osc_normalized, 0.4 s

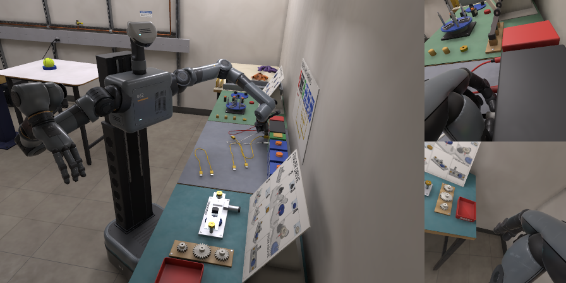R 367 -527 316, 0 0 -100, 100 0 0, 96, tips 17 -13 122, 29 106 123, 6 107 125, -18 107 121. L 420 614 33, 27 24 -93, 80 -59 8, 0, tips 12 -37 106, 25 -56 109, 6 -45 63, -14 -43 56. Base. Camera 1127 -829 789, -54 70 -46, 78 63 4

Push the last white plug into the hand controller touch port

[0.000, 0.000, 0.000, 0.000, 0.000, 0.000, -1.00, 0.000, 0.000, 0.000, 0.000, 0.000, 0.000, 0.000, 0.000, 0.000, 0.000, 0.000, 0.000, -0.065, -0.037, -0.002, 0.000, 0.000, 0.000, 1.00, -0.047, 0.088, 0.043, 0.006, -0.096, 0.064, 0.000, 0.000, 0.000, 0.000, 0.000, 0.000, 0.002, 0.000, -0.003]
